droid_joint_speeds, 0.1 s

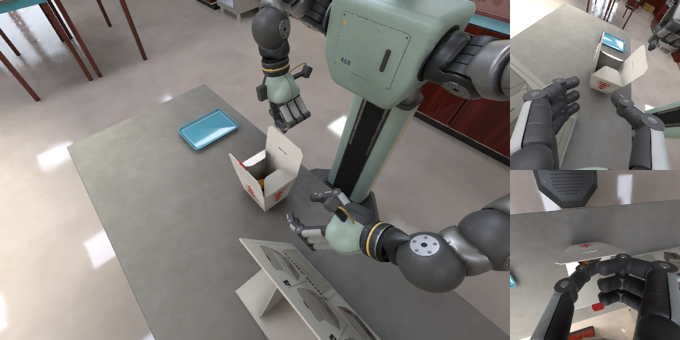R joints 130 23 -104 114 -61 33 100, 435 4 1073, -1 22 -97, 2 97 22, 0, tips 0 0 145, 23 11 108, 0 11 108, -23 11 108. L joints -42 127 21 100 5 54 -173, 554 207 1051, 3 -84 -54, -96 -18 23, 47, tips 0 34 145, 23 -31 147, 0 -31 147, -23 -31 147. Torso joints 677. Base. Camera 789 358 1531, -36 -50 -79, -78 62 -4

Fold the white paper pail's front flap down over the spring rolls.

[-0.03, 0.11, 0.07, 0.21, 0.06, -0.10, 0.14, 1.00, 0.000, 0.000, 0.000, 0.000, 0.000, 0.000, 0.000, 0.000, 0.000, 0.000, 0.000, 0.000, -0.35, 0.13, 0.10, -0.20, 0.63, 0.14, 0.08, 0.67, 0.000, -0.038, -0.011, 0.000, 0.018, -0.005, 0.000, 0.018, -0.005, 0.000, 0.018, -0.005, -0.006, 0.000, 0.000, 0.00]
